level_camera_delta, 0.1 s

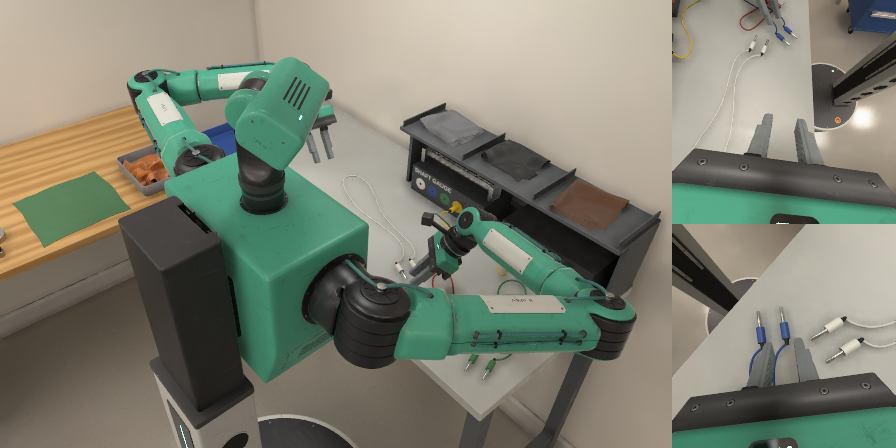R 190 997 999, -60 80 3, 6 1 100, 26. L -34 821 1260, 29 81 -52, -86 -1 -50, 29. Base. Camera 1891, 0 64 77, 100 0 0

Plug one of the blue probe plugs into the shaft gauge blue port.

R498503500500500500500 L500500500 B500500500
